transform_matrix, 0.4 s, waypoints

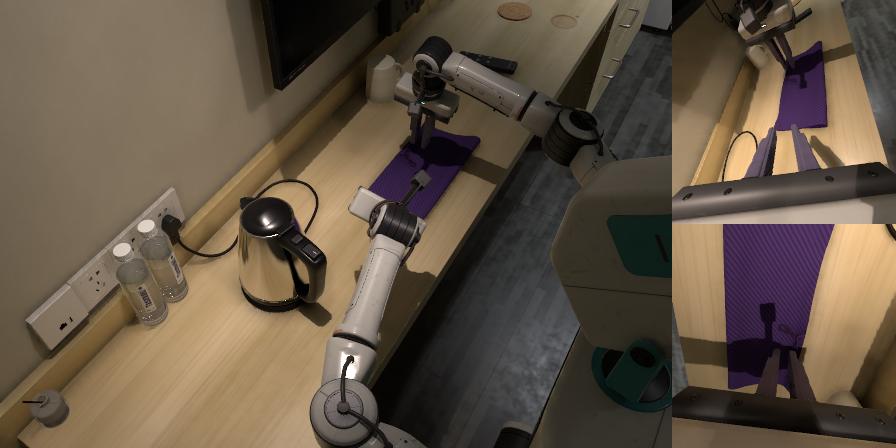R 614 -503 800, 13 -16 -98, 99 0 14, 15. L 564 -233 857, 46 -63 -63, -88 -22 -42, 28. Camera 151 481 1739, 39 -53 -75, -84 -54 -5
right matrix: 0.022 0.991 0.133 0.614 0.988 -0.001 -0.158 -0.503 -0.156 0.135 -0.978 0.800; gripper: 0.015
left matrix: -0.128 -0.879 0.459 0.564 -0.744 -0.220 -0.630 -0.233 0.655 -0.422 -0.626 0.857; gripper: 0.028

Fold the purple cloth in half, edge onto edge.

right matrix: 0.022 0.995 0.095 0.609 0.990 -0.008 -0.143 -0.490 -0.142 0.097 -0.985 0.770; gripper: 0.012
left matrix: -0.092 -0.913 0.397 0.492 -0.844 -0.140 -0.518 -0.167 0.528 -0.382 -0.758 0.878; gripper: 0.057
